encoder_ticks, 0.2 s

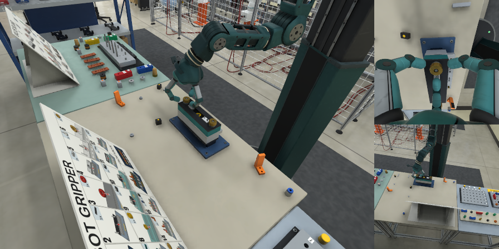R joints -14 -3 101 -15 -60 -158, 436 65 105, 1 0 -100, -100 9 -1, 48, tips 0 -32 136, 28 16 136, -27 16 136. Torso joints 842. Base. Camera 539 658 551, -13 -72 -68, -99 14 4
1884,2015,3200,1882,1367,252,48,0,-32,136,28,16,136,-27,16,136,842,0,0,2048

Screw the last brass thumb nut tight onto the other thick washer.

1884,2017,3197,1883,1368,253,48,0,-33,137,28,16,136,-27,15,137,842,0,0,2048
